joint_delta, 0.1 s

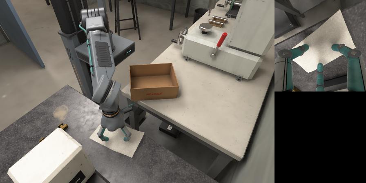R joints 40 58 54 -23 81 -9, 563 -427 126, 1 0 -100, 58 -81 1, 71, tips 0 -43 147, 38 22 146, -38 22 147. Torso joints 496. Camera 866 -655 771, -43 53 -73, 80 60 -3

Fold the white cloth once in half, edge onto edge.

R500505492494511502501t500500500i500500500m500500500
